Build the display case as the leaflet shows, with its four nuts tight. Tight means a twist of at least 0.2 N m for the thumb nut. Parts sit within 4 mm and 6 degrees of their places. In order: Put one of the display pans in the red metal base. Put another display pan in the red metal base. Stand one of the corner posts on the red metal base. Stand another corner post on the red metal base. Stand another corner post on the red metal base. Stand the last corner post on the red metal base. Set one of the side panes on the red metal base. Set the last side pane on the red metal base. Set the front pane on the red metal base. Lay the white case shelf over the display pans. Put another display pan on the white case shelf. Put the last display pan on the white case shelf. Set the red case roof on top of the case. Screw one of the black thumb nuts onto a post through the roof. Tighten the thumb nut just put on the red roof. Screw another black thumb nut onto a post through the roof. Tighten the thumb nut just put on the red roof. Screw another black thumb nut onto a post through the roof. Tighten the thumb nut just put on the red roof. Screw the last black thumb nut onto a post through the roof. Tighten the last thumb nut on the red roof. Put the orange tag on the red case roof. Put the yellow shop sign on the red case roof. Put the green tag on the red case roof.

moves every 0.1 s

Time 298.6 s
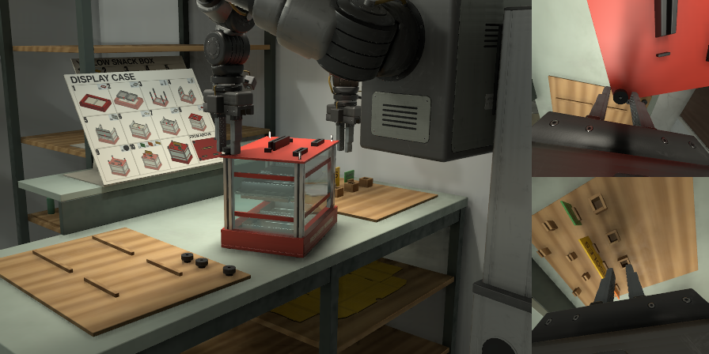C513 R555579690500600500562500422020e604488659 L479559578500600500577500436035e454463528

L501501499500442500500e497506499
L500500500500442500500e497506499
L500500500500442500500e497506499
L500500500500441500500e497506499
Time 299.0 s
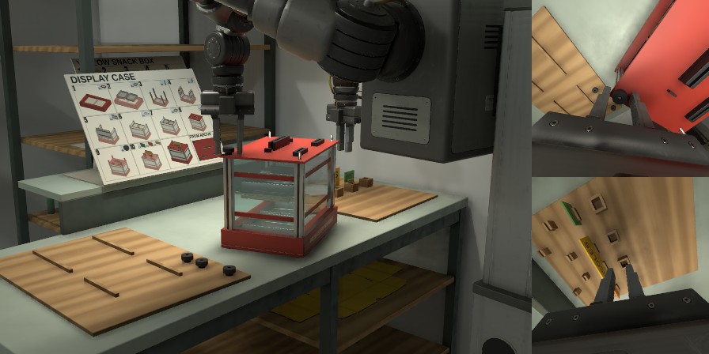C513 R556579690500600500562500422020e604488659 L479560577500600500600500509035e453465527

L500499500500441500500e497505499
L501499499500441500500e497505500
L500500499500442500500e497505500
L500500500500442500500e497505500
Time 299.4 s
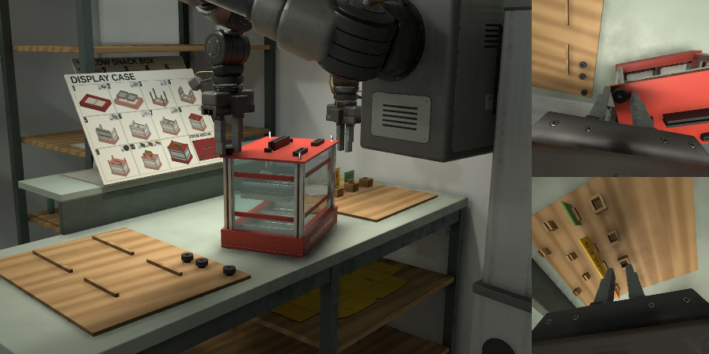C513 R556579690500600500562500422020e604488659 L479559577500600500563500578035e452467527

L499500500500441500500e498506499
L500500500500441500500e498505499
L500500500500442500500e502496500
L500499500500442500500e503494501
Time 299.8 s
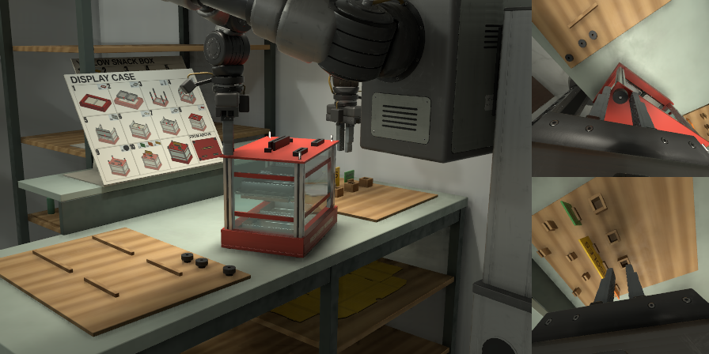C513 R555579690500600500562500422020e604488659 L479560577500600500488500599035e452468527

L500499500500441500500e501498500
L500499500500441500500e498504500
L500500500500442500500e498505500
L500500500500442499500e501499500
